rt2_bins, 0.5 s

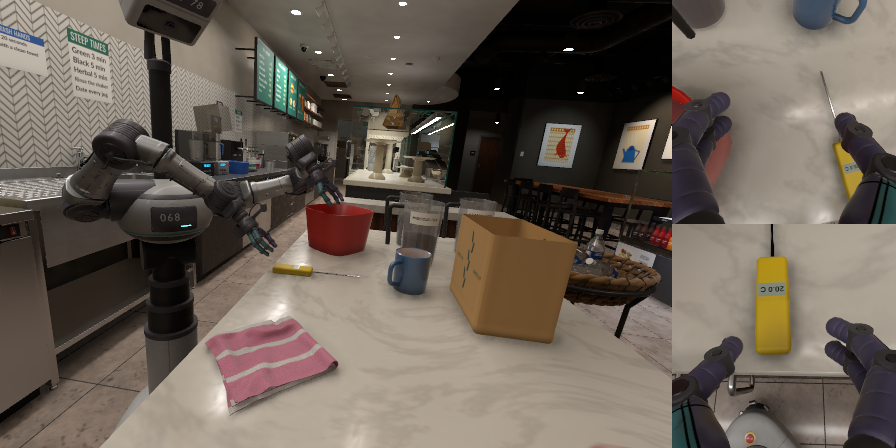R 340 171 936, 50 54 -67, 76 -65 4, 47, tips 0 -30 96, 8 29 96, -8 29 96. L 357 346 1050, 57 34 -75, 50 -86 0, 59, tips 0 35 96, 8 -35 97, -8 -35 97. Camera 1007 -164 1176, -76 61 -22, 61 79 8

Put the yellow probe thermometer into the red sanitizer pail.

0 129 139 111 129 134 124 110 128 128 128 128 128 128 128 128 128 128 128 128 128 128 128 73 128 128 128 128 128 128 128 128 128
